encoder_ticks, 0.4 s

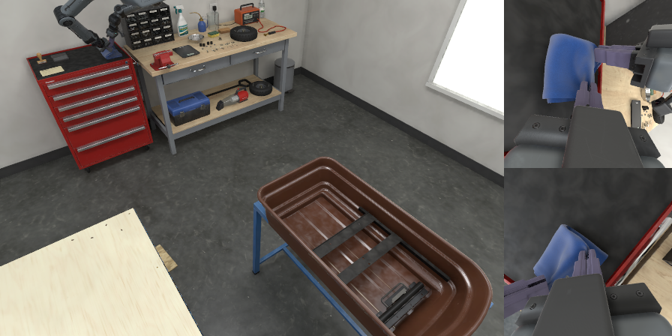R joints 42 16 -68 67 -39 -42 76, 564 -37 1032, 38 18 -91, 42 -91 0, 5. L joints 54 33 -110 80 6 0 109, 498 32 1039, 40 -70 -59, -37 -71 60, 4. Torso joints 753. Base. Camera -1779 1496 2049, 40 -62 -68, -84 -55 0
2525,2233,1278,2805,1608,1575,2917,5,2658,2419,791,2953,2117,2044,3292,4,753,0,0,2048

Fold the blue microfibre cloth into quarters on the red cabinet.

2511,2279,1269,2832,1618,1608,2886,3,2633,2376,795,2947,2123,1989,3276,0,754,0,0,2048
